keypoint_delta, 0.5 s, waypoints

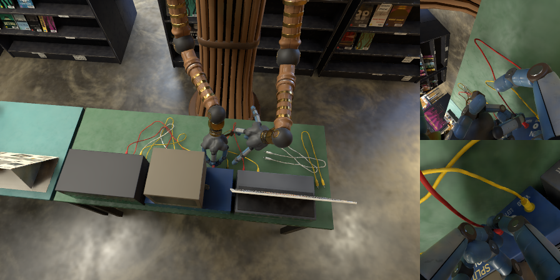R -14 1219 423, -7 84 -53, -10 -54 -84, 0, tips 0 15 156, 10 -5 178, 0 -24 111, -9 -5 178. L 129 1143 545, -48 77 42, 81 58 -13, 26, tips 0 22 163, 146 0 157, 0 -23 163, -144 0 159. Base. Camera 2061, -2 91 41, 100 3 0

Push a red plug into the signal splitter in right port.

R498498489501499499500498499t500504495i489510493m500498502r510510494 L500500499504503500496498502t500500500i501500500m500500500r497500498 B500500500
